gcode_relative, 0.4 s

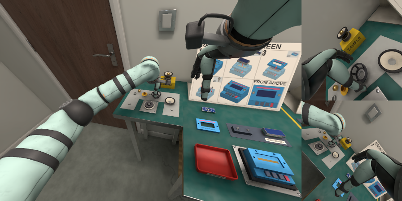R 470 -88 242, 0 0 -100, 100 0 0, 81, tips 13 -10 103, 18 89 104, 3 89 105. L 693 33 45, 0 0 -100, -99 14 0, 73, tips 12 3 104, 20 -82 105, 5 -82 105. Camera 237 10 390, 73 10 -67, 10 -99 -3

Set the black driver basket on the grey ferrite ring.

T2 G91 G1 X-0.1 Y2.6 Z-9.9 A0.0 B0.0 C0.0 S72.5
